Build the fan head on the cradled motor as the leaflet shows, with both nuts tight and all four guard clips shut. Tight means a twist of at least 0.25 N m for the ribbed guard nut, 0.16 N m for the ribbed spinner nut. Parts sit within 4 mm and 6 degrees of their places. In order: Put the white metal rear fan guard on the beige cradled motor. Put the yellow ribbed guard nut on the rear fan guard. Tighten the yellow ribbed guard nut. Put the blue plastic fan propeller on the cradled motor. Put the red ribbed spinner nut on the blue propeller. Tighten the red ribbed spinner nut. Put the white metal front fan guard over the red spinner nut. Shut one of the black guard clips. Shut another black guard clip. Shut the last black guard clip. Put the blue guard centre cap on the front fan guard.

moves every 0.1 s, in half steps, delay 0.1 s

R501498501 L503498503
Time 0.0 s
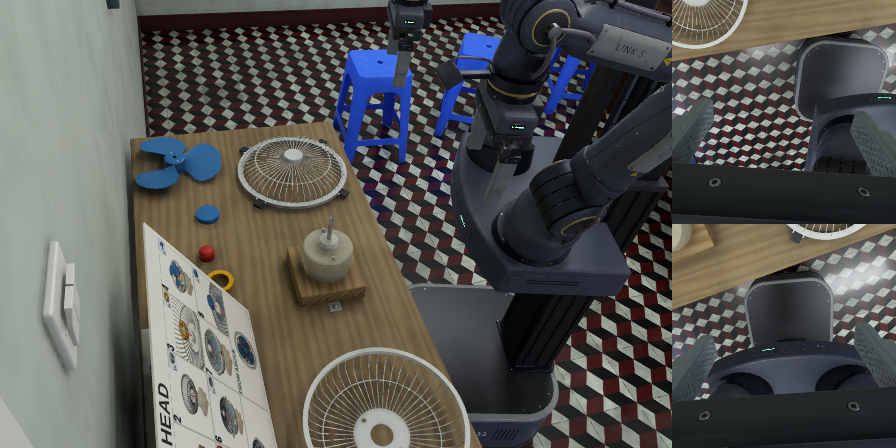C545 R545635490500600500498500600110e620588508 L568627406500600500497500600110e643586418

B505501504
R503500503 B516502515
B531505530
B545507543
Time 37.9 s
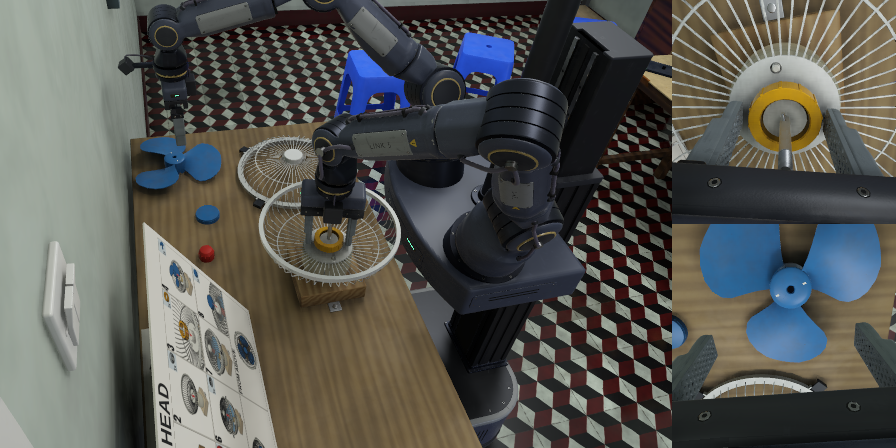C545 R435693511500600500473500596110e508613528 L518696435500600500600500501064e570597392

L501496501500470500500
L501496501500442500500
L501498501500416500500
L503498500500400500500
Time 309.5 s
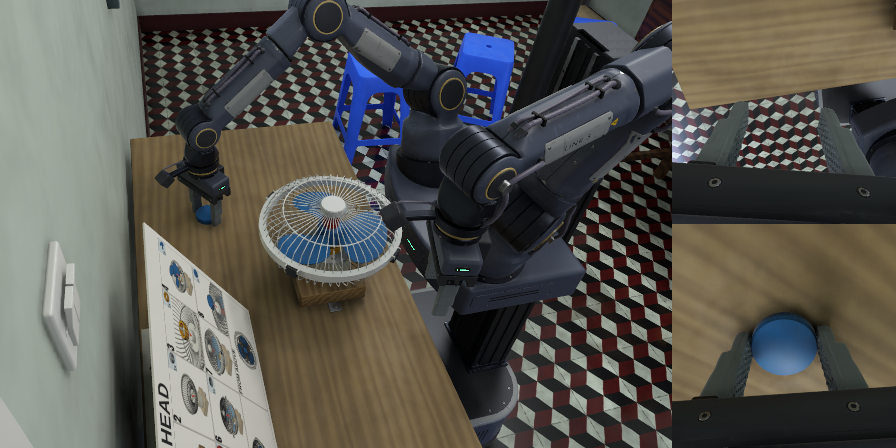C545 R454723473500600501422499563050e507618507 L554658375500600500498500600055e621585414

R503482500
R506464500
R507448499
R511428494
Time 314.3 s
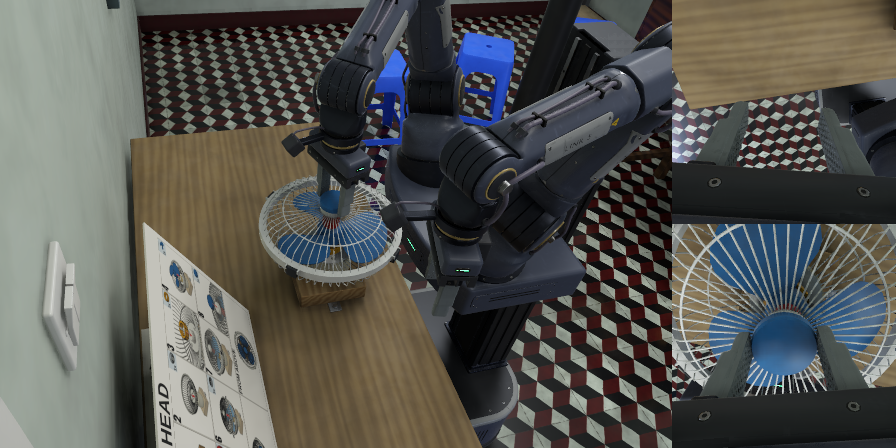C545 R518672434500600500442500581050e549589502 L554658375500600500498500600055e621585413

R503504503
R503504503
R503504503
R503504503
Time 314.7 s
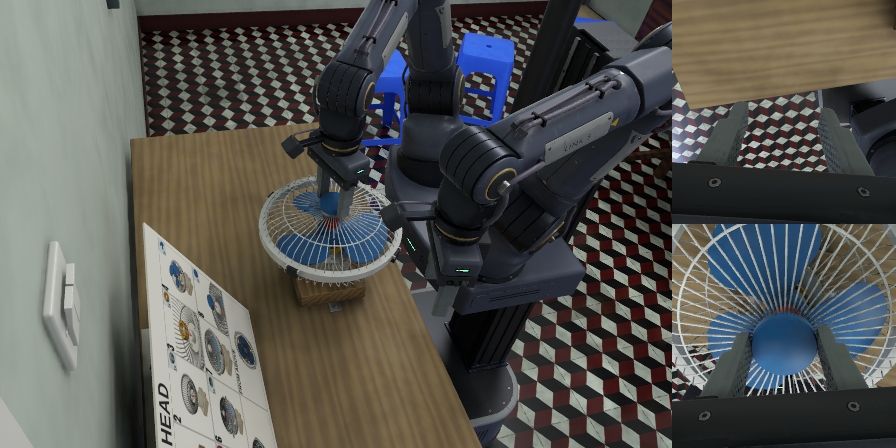C545 R519673434500600500442500582050e549589502 L554658375500600500498500600055e621585413

hold
R503502500
R503504500
R503504503
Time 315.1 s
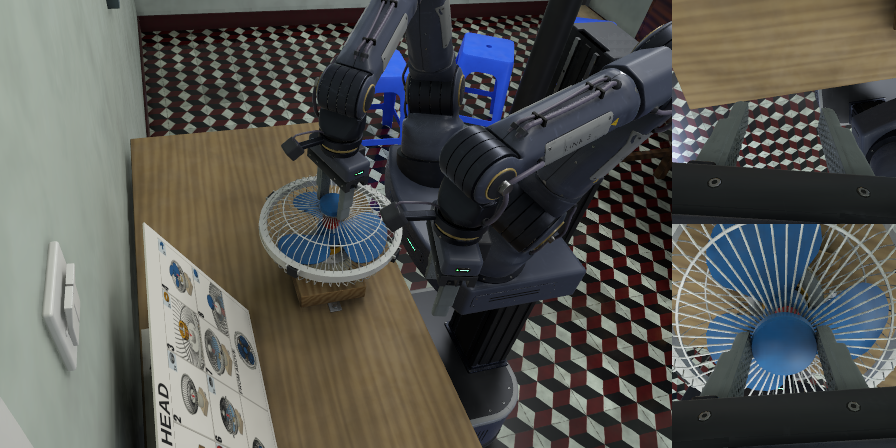C545 R519674434500600500442500582050e549589501 L554658375500600500497500600055e621585414

R503506503
R503508503
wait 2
R504506501
R504504501
R504500501
R503498503
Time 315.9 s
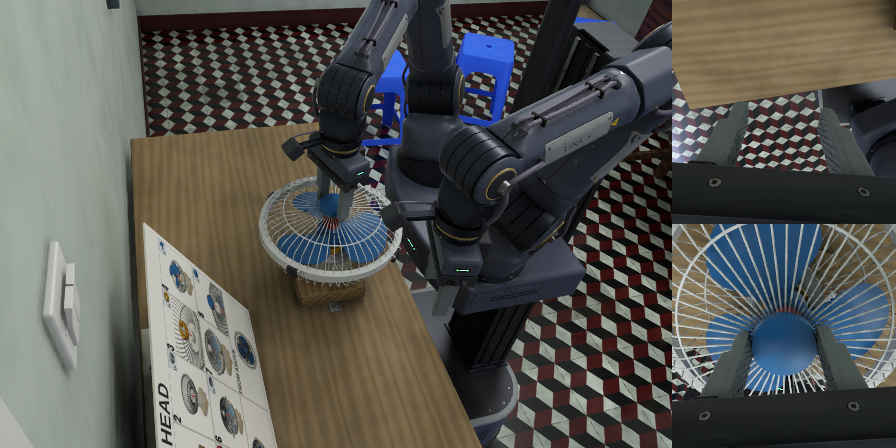C545 R518674434500600500442500582050e549589502 L554658375500600500498500600055e621585413

hold
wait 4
R504496501
R504494501
hold
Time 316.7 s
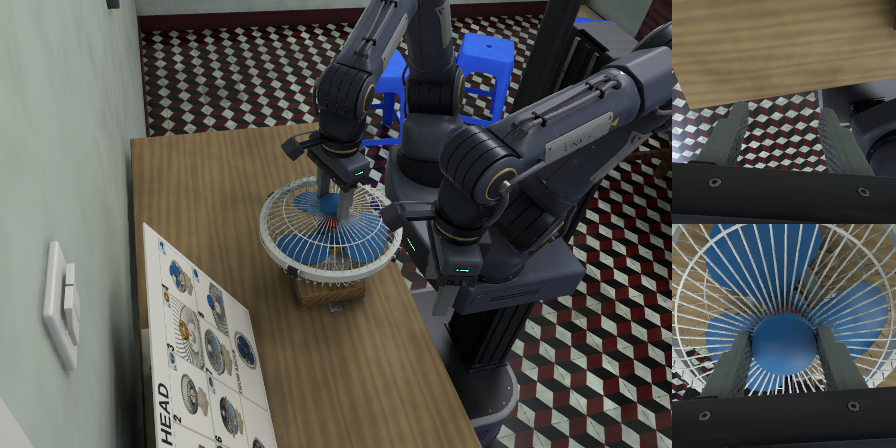C545 R519674434500600500442500581050e549589502 L554658375500600500498500600055e621585414

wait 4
R503498500499500499514
hold
R503490500
R503480500
R503462500
R500450503500500500540
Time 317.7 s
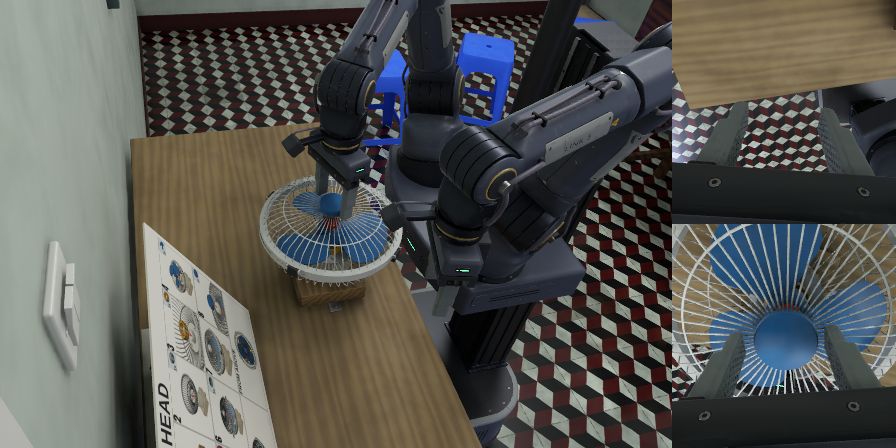C545 R519669434500600500442500581071e549588503 L554658375500600500497500600055e621585414

R500436503500504500540
R501424504500508500532
R504420513500514500500
R507420521500520500500
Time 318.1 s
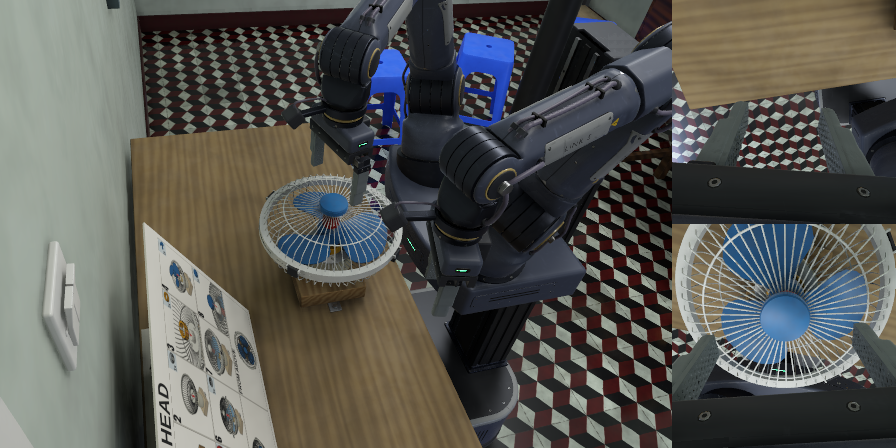C545 R519655435500600500447500585110e551587506 L554658375500600500498500600055e621585413

R510422535500522500500
R513422547500522500500
R514422557500522500500
R514426562500522500500
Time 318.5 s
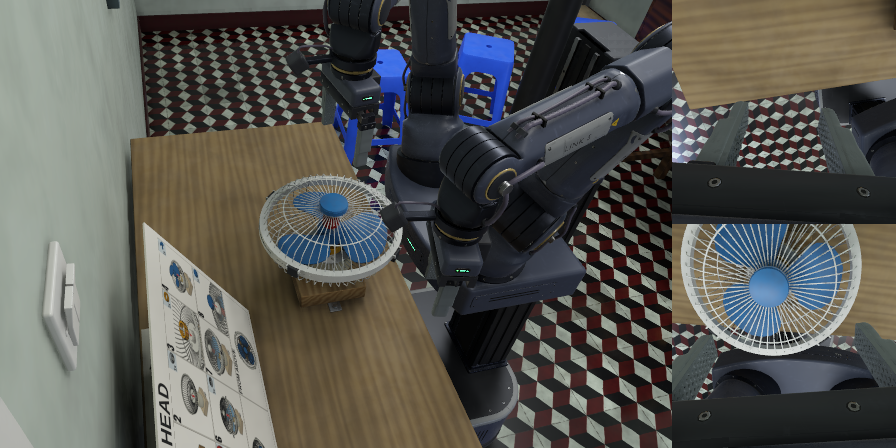C545 R521639443500600500461500592110e555584514 L554658375500600500498500600055e621585413

R513436558500520500500
R510454547500514500500
R507470532500510500500
R506482523500506500500
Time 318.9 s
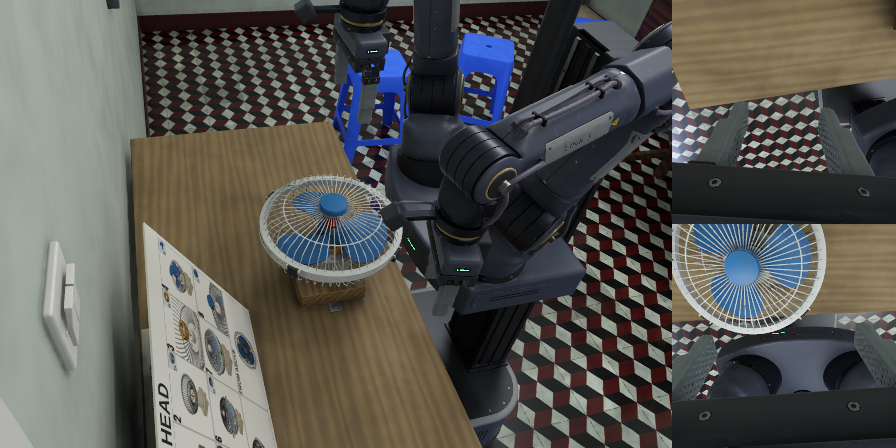C545 R523629453500600499472501596110e558583522 L554658375500600500498500600055e621585413

R504492513
hold
hold
hold
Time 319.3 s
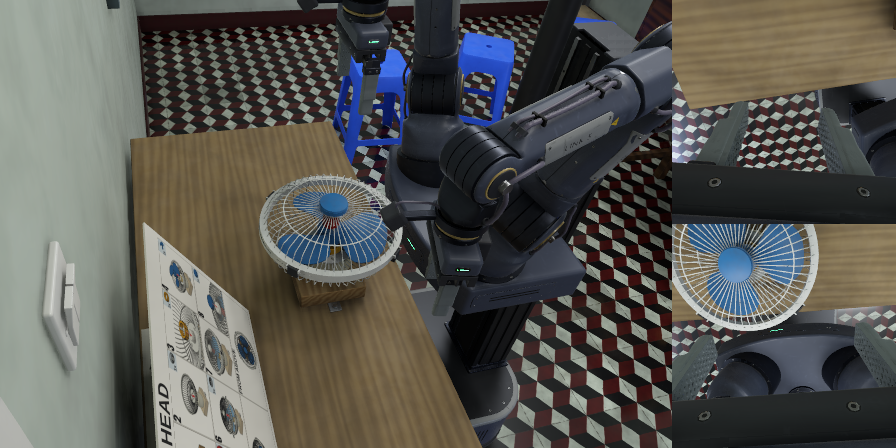C545 R523628454500600499473501596110e559582523 L554658375500600500498500600055e621585413

hold
hold
hold
hold
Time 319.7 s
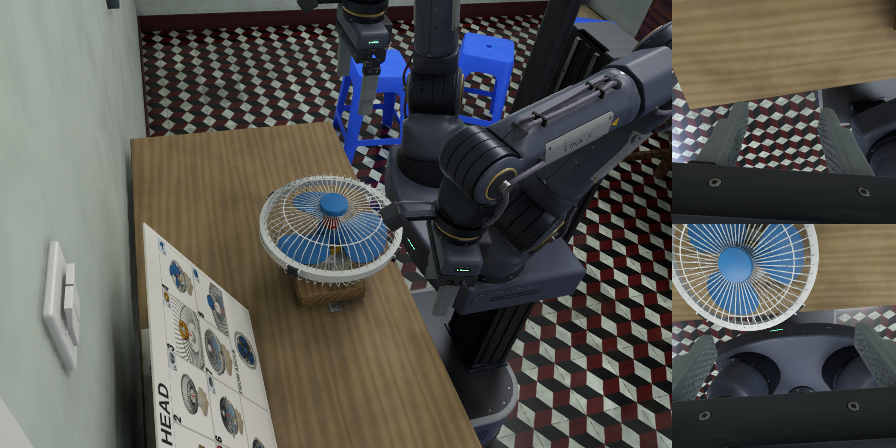C545 R523628454500600499473501596110e559582523 L554658375500600500498500600055e621585413

hold
hold
hold
hold
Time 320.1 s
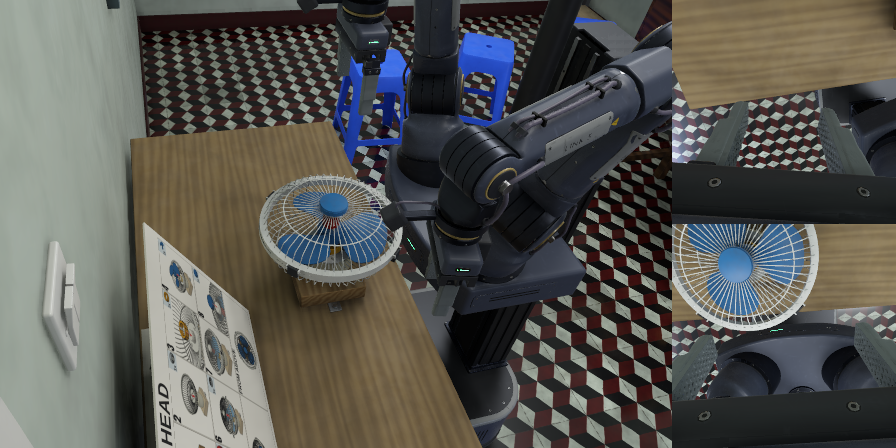C545 R523628454500600499473501596110e559582523 L554658375500600500498500600055e621585413

done
